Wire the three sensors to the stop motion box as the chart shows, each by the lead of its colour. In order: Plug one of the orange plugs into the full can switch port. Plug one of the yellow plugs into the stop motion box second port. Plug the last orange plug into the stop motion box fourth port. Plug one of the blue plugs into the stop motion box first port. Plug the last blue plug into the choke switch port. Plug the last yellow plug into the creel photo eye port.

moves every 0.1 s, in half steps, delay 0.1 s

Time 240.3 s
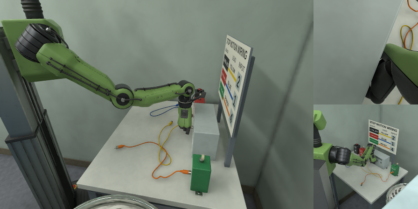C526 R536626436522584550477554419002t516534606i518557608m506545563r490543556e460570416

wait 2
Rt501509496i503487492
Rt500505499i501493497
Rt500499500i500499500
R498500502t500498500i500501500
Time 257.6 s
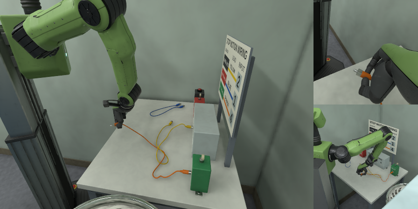C526 R453606410486599491459503591002t518534606i518557608m507544563r490543556e467491364

R502498502500502498500
R508498503501506492500
R514498505503510488500
R519498506505514484500
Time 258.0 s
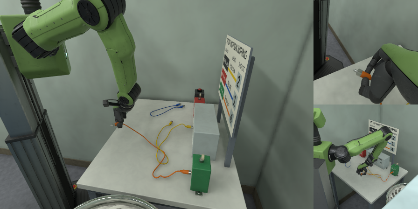C526 R455606411490599492462503592002t518534606i518557608m507544563r490543556e466491361

R523500506506518479500
R527498506510524479500
R526496504511530483500
R520496502511534489500
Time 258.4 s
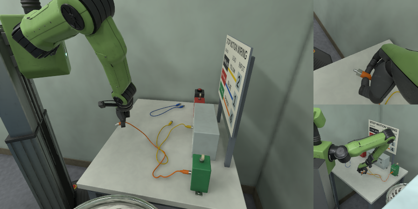C526 R460605412503600498477502597002t518534606i518557608m507544563r490543556e458494350

R516496501512536495500
R512498501512536501500
R510500499512536505500
R510500499513536507500
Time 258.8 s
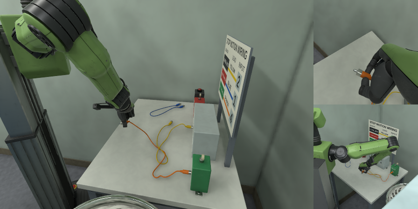C526 R464605412505600505503495600002t518534606i518557608m507544563r490543556e448502339

R510500499515536509500
R508502499515534509500
R510502499515534509500
R510500499515534509500
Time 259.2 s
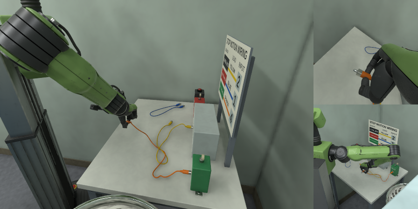C526 R466605412502599515529486595002t518534606i518557608m507544563r490543556e439510332

R510502499517534509500
R510502501517534509500
R512502501519534508500
R512502501519532508500
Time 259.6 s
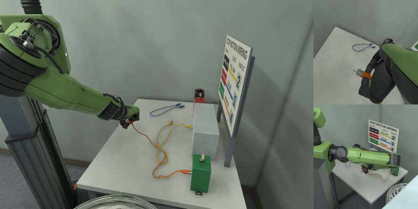C526 R468605413500596526553477582002t518534606i518557608m507544563r490543556e428520327

R514504501519532508500
R514504503519532506500
R514504503519534506500
R514504501519534508500
